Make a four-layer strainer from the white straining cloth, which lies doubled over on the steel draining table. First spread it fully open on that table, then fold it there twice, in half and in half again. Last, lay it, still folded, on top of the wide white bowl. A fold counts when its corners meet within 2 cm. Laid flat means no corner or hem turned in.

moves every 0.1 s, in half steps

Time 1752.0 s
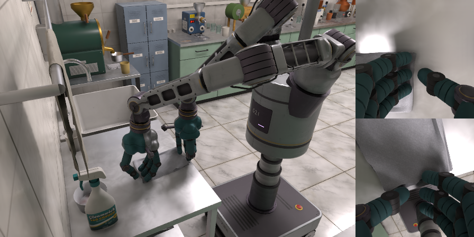C531 R513701500502600508486492599018t500475730i537525733m500521733r463522734e588532488 L458701467492600496413491451010t500521732i537482734m500482735r463482734e561565439

Rt500499501i500500501
Rt500497501i500501501m500501500
R502502504503498500500t500497502m500502501r500501501
R500500506506494500500m500504501r500503501
R499500507506492500500t500492502i500506501m500509501r500508501
R498502509503490500500t500497502i500501501m500504501r500504500 Li500499501
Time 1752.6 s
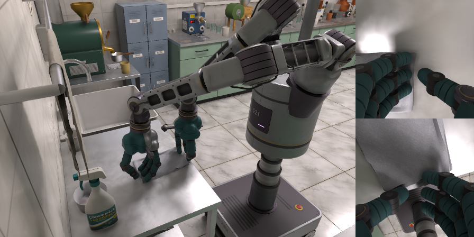C531 R513701501501599511482490598026t500472730i537528734m500527735r463527735e589533487 L458701467492600496413491451010t500521732i537482734m500482735r463482735e561565439

R498502511501490498500t500491502i500507501m500508500r500507500
R498504511498492499500t500493502i500503501m500502500r500501500 Lm500498500
R498504511498494499500t500488502i500509501m500506500r500506500
R498504511500496500500i500505500m500502500r500502500
R499504510500496500500t500487501i500509500m500506500r500506500
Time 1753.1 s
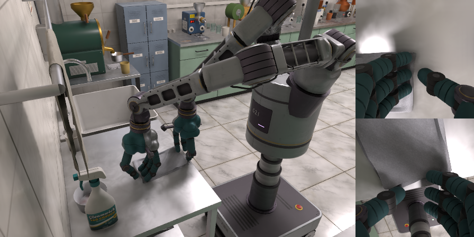C531 R512700503501600509475492596040t500465731i537535735m500532735r463532735e586530489 L458701467492600496413491451011t500521732i537482735m500482734r463482735e561565439

R498504509500494500500t500488501i500505500m500502500r500502500 Lr500499501
R498506509501494498500t500486501i500505500m500506500r500506500 Li500499500m500499501
R499504507501496498500i500501500m500502500r500503500
R499504507500498500500t500484502i500506500m500507500r500508500e491514498
R499504510500496500500t500488502i500504500m500503500r500503500e491514498 Lr500499500
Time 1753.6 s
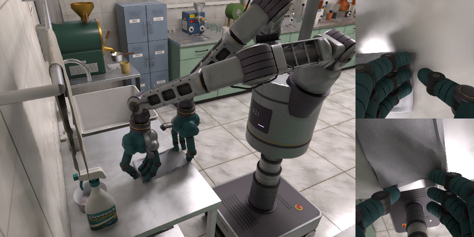C531 R511700504501600507471493595058t500453731i537541735m500539735r463540735e583529491 L458701467492600496413491451011t500521732i537482735m500482735r463482735e561565439

R499506510498496499500t500484501i500510500m500508500r500508500
R501506508498498499500t500489501i500506500m500504500r500503500
R501506508498498499500t500485501i500509500m500508500r500507500
R502506507t500489501i500507500m500504500
R500506506500500500500t500489501i500510500m500505500r500506500
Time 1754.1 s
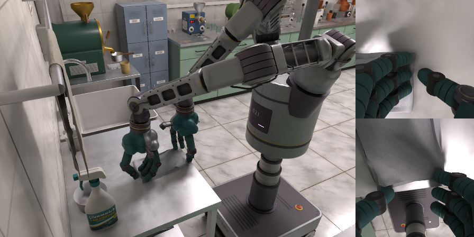C531 R510701506502600504469496595077t500442732i537548734m500548735r463548735e579527493 L458701467492600496413491451010t500521732i537482735m500482735r463482734e561565439

R502506504500500500500i500509500
R502506504t500495500i500503500m500499499r500498499 Lm500499501
Rt500503499i500497500m500496499r500496499
Rt500508499i500494500m500495499r500494499 Lr500499501
R503504503 Lm500499501
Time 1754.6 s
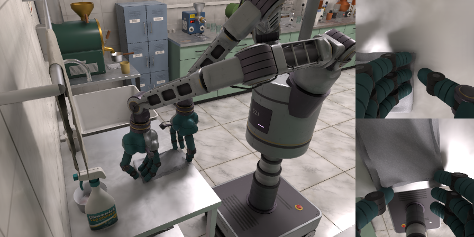C531 R510701506501600504469497595074t500444731i537549733m500545734r463545734e578526494 L458701467492600496413491451010t500521732i537482735m500482735r463482735e561565439

hold
Rt500504500i500497501m500498500r500498500
Rt500502501i500498501
R503502503t500501501 Lm500499500
R503498503
R503494503
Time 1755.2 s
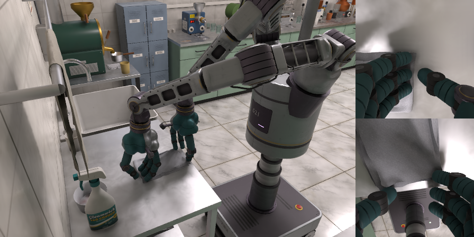C531 R510701506501600504469496595067t500448731i537546734m500543734r463543734e579526493 L458701467492600496413491451010t500521732i537482735m500482735r463482735e561565439

R503488503t500499500i500499500
R502478504
R500470503i500505501m500507501r500508501
R500460503 Lr500499500
R502454501i500504500e517486502
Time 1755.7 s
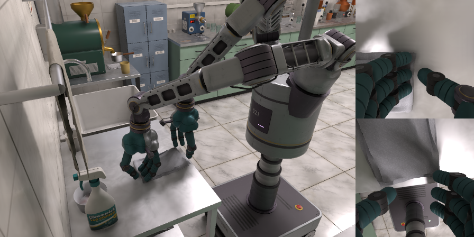C531 R510695506501600504469496595073t500447731i537549735m500548735r463548735e581522494 L458701467492600497413492451010t500521732i537482735m500482734r463482735e561565439

R502462501
hold
Rm500501500
hold
Lm500499501
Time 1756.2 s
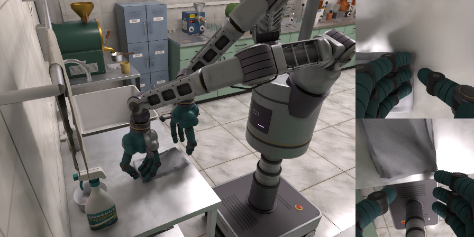C531 R510690506502600505469496595075t500447731i537550734m500550735r463550735e583520495 L458701467492600496413491451010t500521732i537482735m500482734r463482734e561565439

L503500503
L502496504r500499501
L502492504
L502486504
L503476503i500501500
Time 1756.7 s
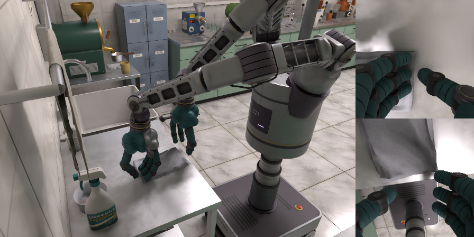C531 R510691506502600505469496595075t500447731i537550734m500550735r463550735e584520495 L458699467492600496413491451011t500521732i537482735m500482735r463481735e561564439

L502466501m500501499r500501499e503496497
L502456501e501490498
L502446501e504482498
L500454506
L500474503
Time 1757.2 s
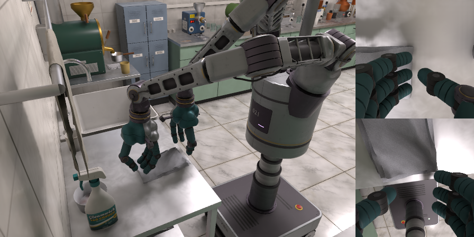C531 R510690506502600505469496595075t500447731i537550734m500550735r463550735e583520495 L458689467492600496413491451010t500521732i537483735m500483734r463482734e563557437

hold
hold
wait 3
L502496504
hold
hold
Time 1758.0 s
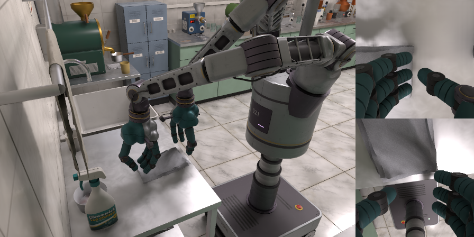C531 R510690506502600505469496595075t500447731i537550734m500550735r463550735e583520495 L458689467492600496413491451010t500521732i537483735m500483734r463482734e563557438

L504492501500498500500
L517470493501486498500
L530444484503472497500
L538430477505464494500
L544432477507464492500
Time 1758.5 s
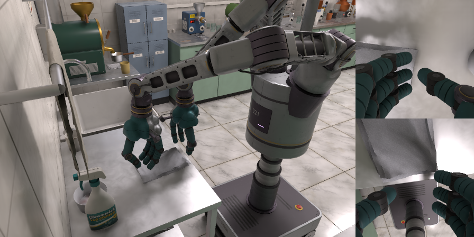C531 R510690506502600505469496595075t500447731i537550734m500550735r463550735e583520495 L463680464494600497423493437010t500521732i537483735m500483734r463482734e567550434

L545442476507464492500e525476477
L545450473507464492500
L546460471504462493500
L550470469502462494500
L555476471501464496500
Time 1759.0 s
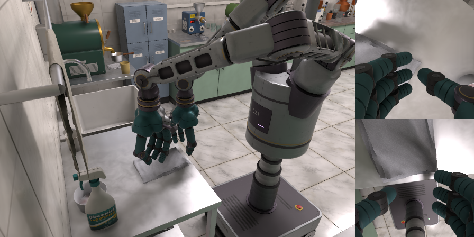C531 R510691506502600505469496595075t500447731i537550734m500550735r463550735e583520495 L475669456498600500448499415010t500521732i537483735m500483734r463482734e577539427

L557478465501464496500
L560478462503462497500
L562480459503462497500e545480470
L565480456500464497500
L565482456500464497500
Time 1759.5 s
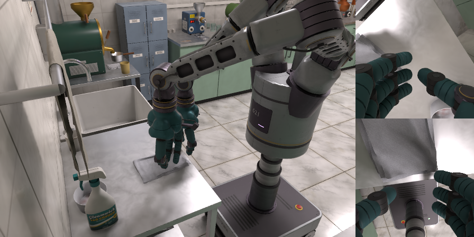C531 R510691506502600505469496595075t500447731i537550734m500550735r463550735e583520495 L490664446498600500479499402010t500521732i537483735m500483734r463482734e590529420

L565484456501464498500
L566484457503464497500
L571486455501464496500
L571486455500464497500e548478484
L569488457500464497500
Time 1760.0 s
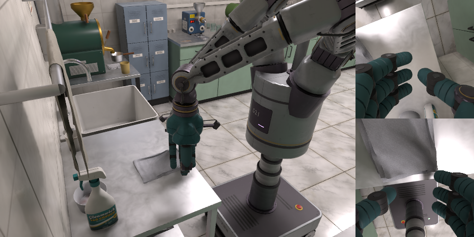C531 R510691506502600505469496595075t500447731i537550734m500550735r463550735e583520495 L508661433499600500513500401010t500521732i537483735m500483734r463482734e605518416

L569488460501464498500
L567490463503464497500
L567492465503464497500
L567494468500464497500
L566494473500464497500
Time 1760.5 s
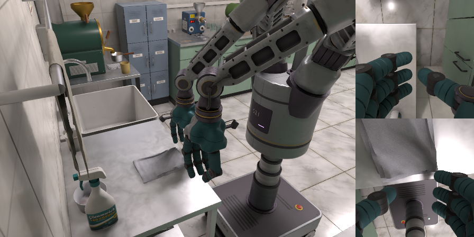C531 R510691506502600505469496595075t500447731i537550734m500550735r463550735e583520495 L525660423498600500545501411010t500521732i537483735m500483734r463482734e619509414

L567494478500464497500
L565496480500464497500e535484496
L564498481500464497500e534486498
L565502483501464498500
L566504485501464498500
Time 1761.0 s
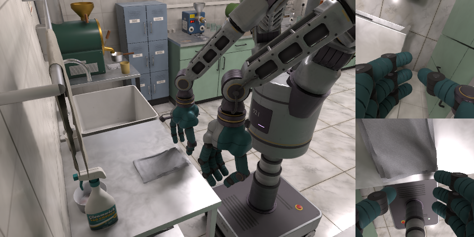C531 R510691506502600505469496595075t500447731i537550734m500550735r463550735e583520495 L542660416499600500573501431010t500521732i537483735m500483734r463482734e630502416

L566504488501464498500
L566508491501464498500
L566510491501464498500
L569512491500464497500
L569512494500464497500
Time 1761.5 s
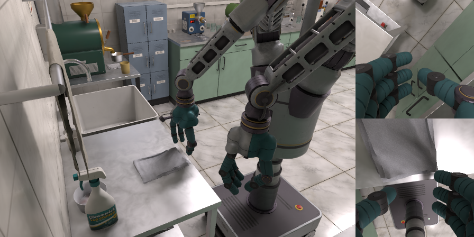C531 R510690506502600505469496595075t500447731i537550734m500550735r463550735e583520495 L560664413499600500591501460010t500521732i537483735m500483734r463482734e639496419

L569514497501464498500
L568516498501464498500
L568518501501464498500
L568518501498464499500e516496500
L568520504498464499500
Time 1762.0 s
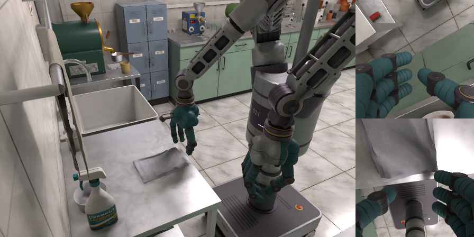C531 R510690506502600505469496595075t500447731i537550734m500550735r463550735e583520495 L577669411499600500600501493010t500521732i537483735m500483734r463482734e645492421

L564520505501466498500
L540510506501478498500
L516502503
L502496504
hold
